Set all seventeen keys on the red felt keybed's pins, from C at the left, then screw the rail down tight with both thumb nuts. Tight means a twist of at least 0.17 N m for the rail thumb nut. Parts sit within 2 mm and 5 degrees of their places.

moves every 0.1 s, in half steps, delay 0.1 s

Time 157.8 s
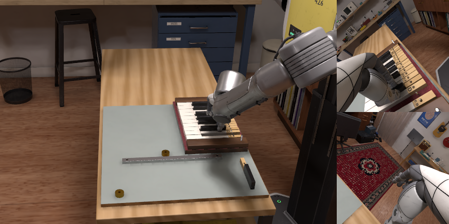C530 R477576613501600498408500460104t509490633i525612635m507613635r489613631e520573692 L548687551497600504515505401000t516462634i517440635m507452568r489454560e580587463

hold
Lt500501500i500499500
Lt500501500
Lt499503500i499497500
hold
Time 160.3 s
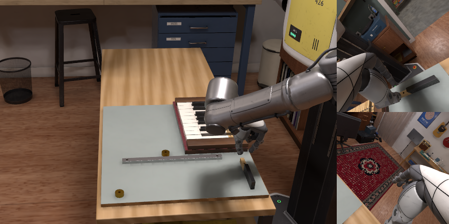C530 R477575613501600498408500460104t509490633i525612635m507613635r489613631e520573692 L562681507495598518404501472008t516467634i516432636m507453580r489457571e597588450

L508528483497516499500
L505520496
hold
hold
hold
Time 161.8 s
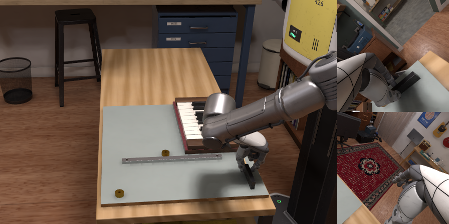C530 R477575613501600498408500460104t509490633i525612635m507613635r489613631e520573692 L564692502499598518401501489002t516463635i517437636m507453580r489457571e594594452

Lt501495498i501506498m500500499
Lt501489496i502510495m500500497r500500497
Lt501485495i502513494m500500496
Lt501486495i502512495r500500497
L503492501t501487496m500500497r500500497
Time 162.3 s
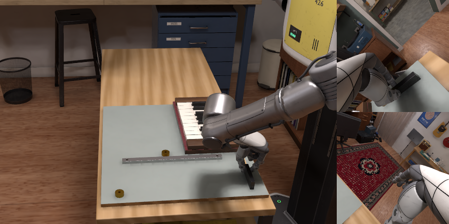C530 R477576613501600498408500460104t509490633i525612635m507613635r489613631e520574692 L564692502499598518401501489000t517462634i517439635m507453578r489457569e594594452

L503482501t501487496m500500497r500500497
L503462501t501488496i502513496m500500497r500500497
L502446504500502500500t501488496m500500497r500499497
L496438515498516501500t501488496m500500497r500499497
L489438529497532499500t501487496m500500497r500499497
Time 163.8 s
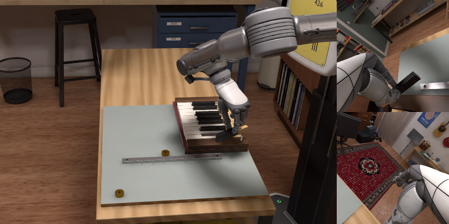C530 R477576613501600498408500460104t509490633i525612635m507613635r489613631e520574691 L553676533513599506443503582000t517461634i517439636m507452568r489453560e561582486

L484502551498554501500t501487496
L488506541498544501500t501487496
L492514526501528502500t501487496
L499520512501512502500t501487496
L503514501t501487496
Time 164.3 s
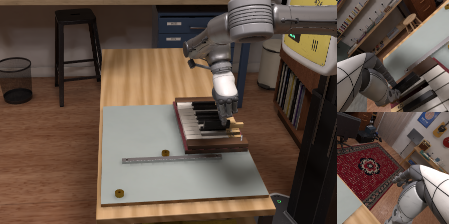C530 R477576614501600498408500460104t509490633i525612635m507613635r489613631e520574691 L549678546514599499484503599000t517461634i517439636m507452568r489453560e554581503

Lt501487496
Lt501487496
Lt501487496
L502500499t501488496
L501506502498502501500t501488496e495500513
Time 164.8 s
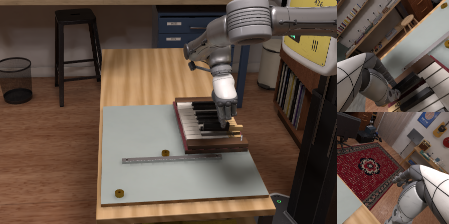C530 R477576613501600498408500460104t509490633i525612635m507613635r489613631e520574691 L549680547513599499486503599000t517461634i517439636m507452568r489453560e554583504

L501510502495502504500t501487496
L501510502t501487496
L504510500499500503500t501487496
L505510497499500503500t500488496
L505512497t500488496
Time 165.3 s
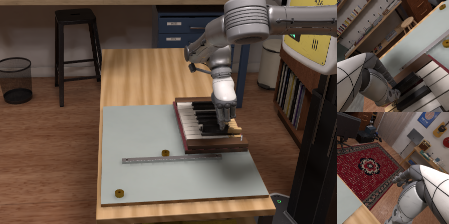C530 R477576614501600498408500460104t509490633i525612635m507613635r489613631e520573692 L548683547511599496486505599000t517461634i517439636m507452568r489453560e553584507

L502512499t500488496
L500512500501500497500t500487496
L500512500501500493500t500487496
L499510498501500493500t500487496
L501508497501502493500t500488496
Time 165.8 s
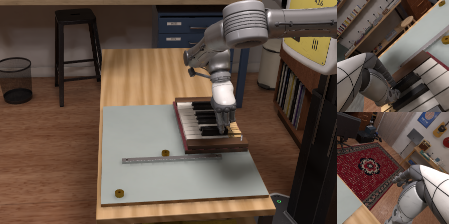C530 R477576613501600498408500460104t509490633i525612635m507613635r489613631e520573692 L548687547513599496486506599000t517461634i517439636m507452568r489453560e552587507

L502504499502500495500t500488496
Lt500488496
Lt500488496
Lt500488496
Lt500488496
Lt500491497i502510496
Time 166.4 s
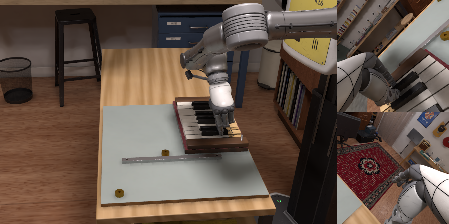C530 R477576613501600498408500460104t509490633i525612635m507613635r489613631e520573692 L548688547517598497487505599000t517461634i517439636m507452568r489453560e552588507

L504502498t500497499i501504499
Lt500501500i500499500
hold
Lt500501500
Lt500502500i500499500
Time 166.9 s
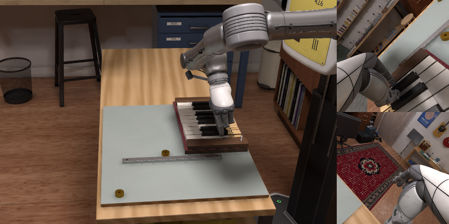C530 R477576613501600498408500460104t509490633i525612635m507613635r489613631e520573692 L548688547517598497487505599001t517462634i517437636m507452568r489453560e552588507

Lt499504500i499497499
Lt499505500i499496499
Lt499506501
Lt499506501i500499500
L503500501t499508501i500498500m500500502r500501503
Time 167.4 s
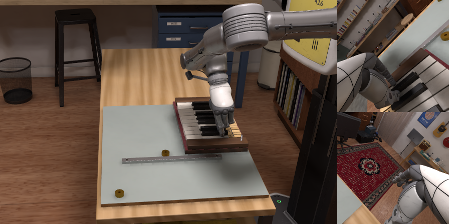C530 R477576613501600498408500460104t509490633i525612635m507613635r489613631e520573691 L548688547517598497487505599005t516463633i517433635m507452568r489453560e552588507

L503494501t499508501m500503505r500502506
L503482501t499508501i500499500m499501508r500503507
L503460501t499508502m499500504r500502507
L497442499m500500503r500501505
L482444486t500499500m500500502
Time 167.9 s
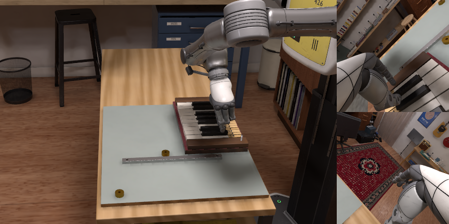C530 R477576613501600498408500460104t509490633i525612635m507613635r489613631e520573692 L548682547517599497487505599014t515472635i517431635m507453574r489456569e553585506

L468458473t501494499
L466480470m500500502r500500501
L473496475m500500502
L487500486t500498500m500500502
Lm500500502
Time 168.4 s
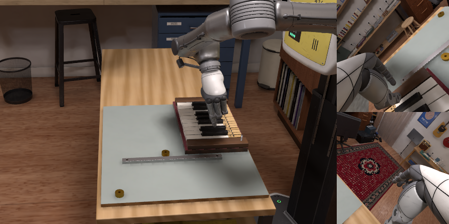C530 R477576613501600498408500460104t509490633i525612635m507613635r489613631e520573691 L540675541518598497487505599009t516467634i517432635m507454577r489457571e555578502

L503498501m500500502
Lm500499502
hold
R503490496e495498494 L504490498e499492503
R504474498e496482495 L504476498e499478503
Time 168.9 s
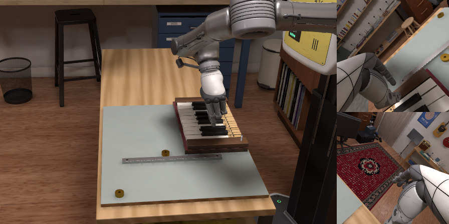C530 R477575613501600498408500460104t509490633i525612635m507613635r489613631e520573692 L540675541517598497487505599008t516467634i517432635m507453580r489457571e555578502

R504458498e498464496 L502460499e499464503
R506446499e497458493 L504448498e500458500
R506446499e497458493 L504446498e500456500
R504454498e497460495 L504456498e499460503
R503462496e496466497 L502464499e497468504
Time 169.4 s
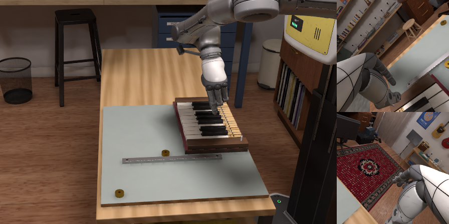C530 R477563614501600498408500460104t509490633i525612635m507613635r489613631e519564691 L540663541517599497487505599008t516467634i517432635m507453580r489457571e555567502

R503458496e496462497 L503460501e499466503
R504456498e498460496 L502456499e499462503
R504462500e499466498 L504462498e499466503
R504476500e498476501 L505476497e497478504
R504490498e498486501
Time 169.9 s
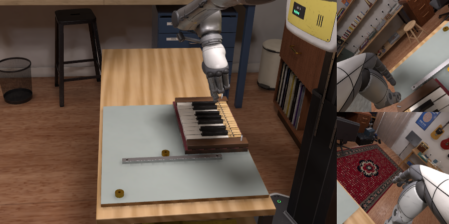C530 R477553613501600498408500460104t509490633i525612635m507613635r489613631e519553691 L540653541517598497487505599008t516467634i517432635m507453580r489457571e555557502

Re497500499 L502498499
hold
R504496498
hold
Lt500501500i500499500
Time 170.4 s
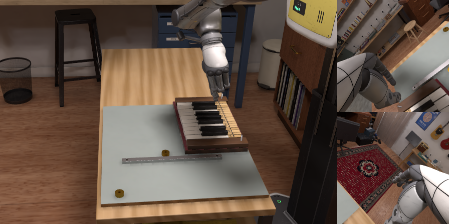C530 R477553613501600498408500460104t509490633i525612635m507613635r489613631e519552691 L540653541517598497487505599008t516467634i517432635m507453580r489457571e555555502

Lt499508502i499491502
Lt497519503i499479503
Lt495532501i499465501
Lt495534497i500467497
Li501478496
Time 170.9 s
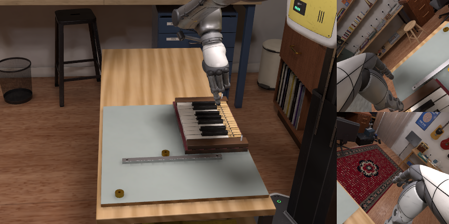C530 R477553613501600498408500460104t509490633i525612635m507613635r489613631e519552691 L540652541517598497487505599047t512491637i516403638m507453580r489457571e555555502

Lt498514497
hold
hold
L504500500
L510504502503500496500
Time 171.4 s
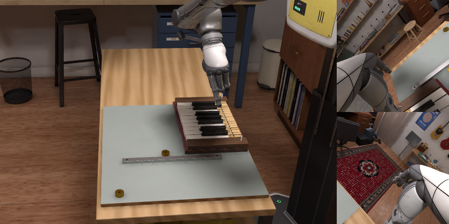C530 R477553613501600498408500460104t509490633i525612635m507613635r489613631e519552691 L540652541517598497487505599073t509511633i517390635m507453580r489457571e555555502

L520512510511500490500
L535522519524498485500e505518482
L551530529534496478500e509522472
L563532541543496473500e513532461
L572532555555494470500e517540457
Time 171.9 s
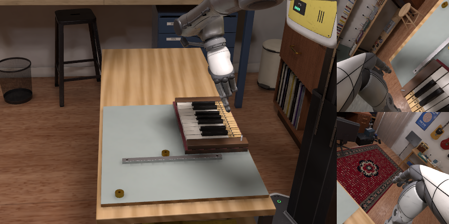C530 R477553613501600498408500460104t509490633i525612635m507613635r489613631e519551691 L549658548531594516485488598073t509511633i517390635m507453580r489457571e556559498

L577526570564488468500e523546450
L573514581572482469500e529554440
L561498589579474474500e541560428
L544486590583464479500e550566424
L518476582584454485500e560570421
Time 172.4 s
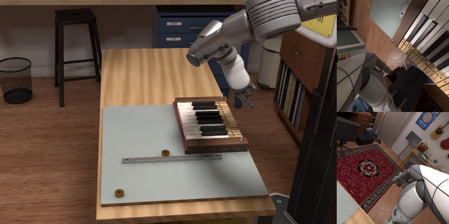C530 R477553613501600498408500460104t509490633i525612635m507613635r489613631e520551691 L567659572543555572461440570073t509511633i517389635m507453580r489457571e562571484

L487472566577442495500e568572424
L448472544566428500500e577570424
L405472518550414499500e577562433
L363468491533404489500e566546447
L336462466522400476500e549530464
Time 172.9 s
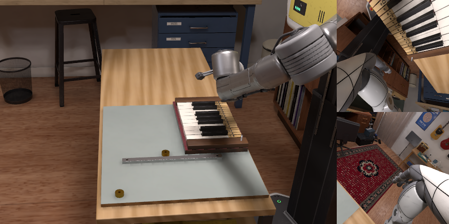C530 R477553613501600498408500460104t509490633i525612635m507613635r489613631e520552691 L550649585486502599439421493073t509511633i517389635m507453580r489457571e579587466

L327462441516398464500e537520474
L337470419514402454500e528514480
L360484402516406449500e526508481
L387500389516410444500
L421518387514416440500
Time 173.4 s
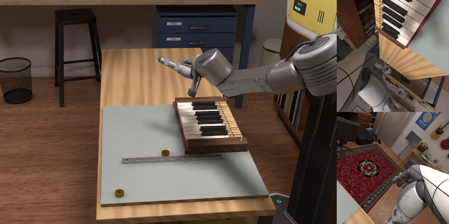C530 R477553613501600498408500460104t509490633i525612635m507613635r489613631e520552691 L503643562417513553448450431073t509511633i517389635m507453580r489457571e587590460

L450528389513424439500e523514487
L477536398514432436500e519510489
L507540415513440434500e517506490
L524538429513448437500e515504491
L541534446513456439500e512500492
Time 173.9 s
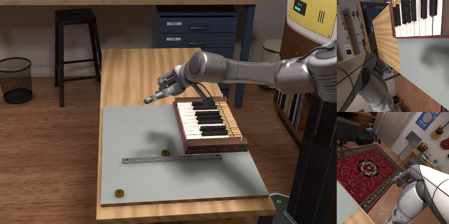C530 R477553613501600498408500460104t509490633i525612635m507613635r489613631e520552691 L495654535418557507479480404073t509511633i517389635m507453580r489457571e593591456

L552528460512462441500e510498493
L556520474512470446500e508496494
L557512485512476450500e506496495
L556506492511482457500e502500499
L549502497509486463500e502500499
